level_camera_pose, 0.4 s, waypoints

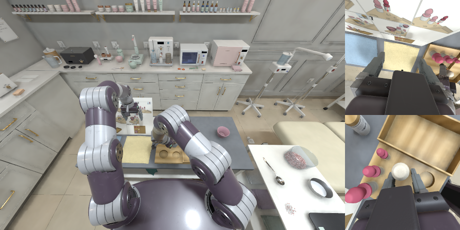R 7 735 396, 40 87 29, 59 0 -81, 46. L -263 600 508, 0 100 0, 100 0 0, 94. Base. Head 0 48. Camera 804, 0 75 67, 100 0 0
R502684349540587529559500419046 L434650377500600500600500500094 B500500500 E500500

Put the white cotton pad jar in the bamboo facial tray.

R502664356532590529571498429049
